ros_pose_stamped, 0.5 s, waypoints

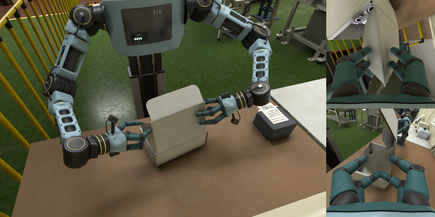R 464 -112 175, -33 88 -33, 89 41 21, 48, tips 18 -37 130, 19 27 131, -19 5 124, -19 -5 124. L 436 113 169, -15 -92 -36, 91 -28 32, 40, tips 18 28 131, 19 -28 131, -19 -33 131, -19 28 131. Base. Camera 882 -136 696, -69 16 -70, 26 97 -3
right_pose: {position: {x: 0.4640, y: -0.1119, z: 0.1750}, orientation: {x: -0.387, y: -0.717, z: -0.381, w: 0.436}}
right_gripper: {position: 0.0480}
right_thumb: {thumb_x: 0.0182, thumb_y: -0.0369, thumb_z: 0.1301}
right_index: {index_x: 0.0186, index_y: 0.0273, index_z: 0.1307}
right_middle: {middle_x: -0.0186, middle_y: 0.0051, middle_z: 0.1237}
right_ring: {ring_x: -0.0186, ring_y: -0.0049, ring_z: 0.1237}
left_pose: {position: {x: 0.4361, y: 0.1134, z: 0.1689}, orientation: {x: 0.712, y: 0.415, z: -0.362, w: 0.436}}
left_gripper: {position: 0.0404}
left_thumb: {thumb_x: 0.0184, thumb_y: 0.0283, thumb_z: 0.1309}
left_index: {index_x: 0.0186, index_y: -0.0283, index_z: 0.1312}
left_middle: {middle_x: -0.0186, middle_y: -0.0330, middle_z: 0.1308}
left_ring: {ring_x: -0.0186, ring_y: 0.0283, ring_z: 0.1312}
base: {forward: 0.0000, left: 0.0000, turn_left: 0.000}

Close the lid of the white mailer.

right_pose: {position: {x: 0.4307, y: -0.1141, z: 0.1516}, orientation: {x: -0.297, y: -0.784, z: -0.460, w: 0.292}}
right_gripper: {position: 0.0032}
right_thumb: {thumb_x: 0.0187, thumb_y: -0.0204, thumb_z: 0.1280}
right_index: {index_x: 0.0186, index_y: 0.0017, index_z: 0.1223}
right_middle: {middle_x: -0.0186, middle_y: 0.0056, middle_z: 0.1252}
right_ring: {ring_x: -0.0186, ring_y: -0.0054, ring_z: 0.1252}
left_pose: {position: {x: 0.4045, y: 0.1113, z: 0.1404}, orientation: {x: 0.776, y: 0.321, z: -0.201, w: 0.503}}
left_gripper: {position: 0.0400}
left_index: {index_x: 0.0186, index_y: -0.0271, index_z: 0.1311}
left_middle: {middle_x: -0.0186, middle_y: -0.0270, middle_z: 0.1309}
left_ring: {ring_x: -0.0186, ring_y: 0.0272, ring_z: 0.1312}
base: {forward: -0.0001, left: 0.0000, turn_left: 0.000}
